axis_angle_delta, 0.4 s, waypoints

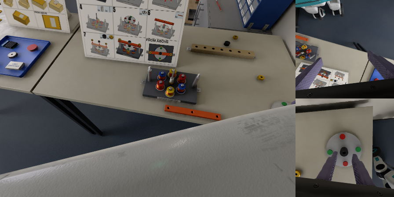R 213 -613 55, 0 1 -100, -79 61 1, 42. L 397 190 482, 0 0 -100, 0 100 0, 128. Base. Head -14 60. Camera 135 -16 508, 49 -12 -87, -24 -97 0

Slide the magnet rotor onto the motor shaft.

right position: -0.1 -0.6 -3.1; rotation: -0.65 -0.02 0.76 0.5
left position: 0.0 0.0 0.0
base: 0.0 0.0 0.0
